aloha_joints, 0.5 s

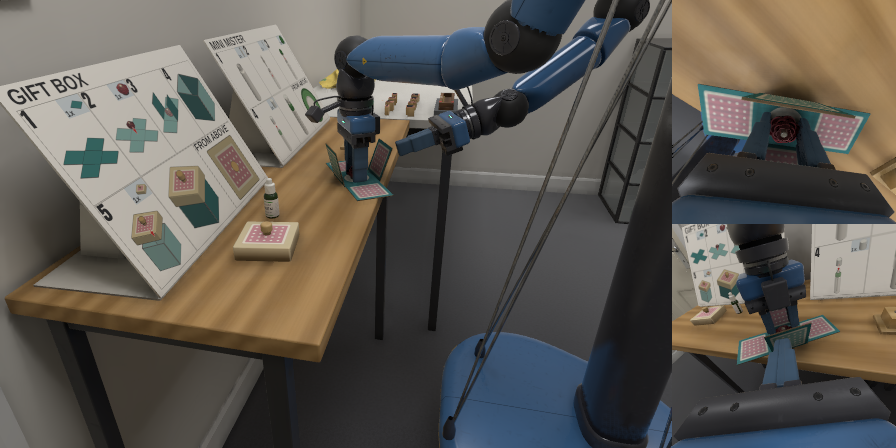R joints -39 -31 96 71 20 117, 369 -70 61, 90 32 -31, 34 -94 -2, 0. L joints -33 16 71 1 -87 -117, 458 -35 15, 0 -1 -100, 50 -87 0, 37. Torso joints 765. Base. Camera 276 847 354, 22 -86 -45, -97 -24 -2
[-0.581, 0.287, 1.234, 0.009, -1.520, -2.036, 0.39, -0.688, -0.544, 1.672, 1.242, 0.343, 2.043, 0.00, 0.765, 0.000, 0.000, 0.000]

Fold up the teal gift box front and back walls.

[-0.580, 0.282, 1.260, 0.009, -1.541, -2.065, 0.33, -0.726, -0.527, 1.640, 1.228, 0.415, 2.077, 0.00, 0.765, 0.000, 0.000, 0.000]
